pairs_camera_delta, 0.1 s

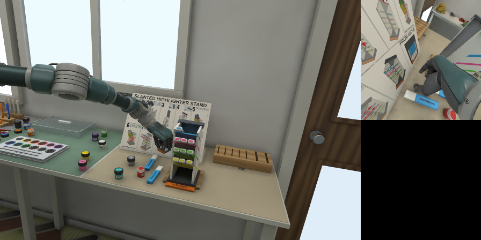R -76 124 1086, -2 84 54, 97 14 -19, 22, tips 15 21 124, 15 72 126, 6 44 74, -10 40 66, -21 40 60. Base. Camera 542, 8 -95 -32

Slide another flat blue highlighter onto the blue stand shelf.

position x=+1 y=+13 z=+7 rotation rx=+0.8 ry=+0.3 rz=-0.2 grip=-1 thumb thumb_x=+0 thumb_y=+0 thumb_z=+1 index index_x=+0 index_y=+0 index_z=+0 middle middle_x=+0 middle_y=+0 middle_z=+0 little little_x=+0 little_y=+0 little_z=+0 | base forward=+0 left=+0 turn_left=+0.0
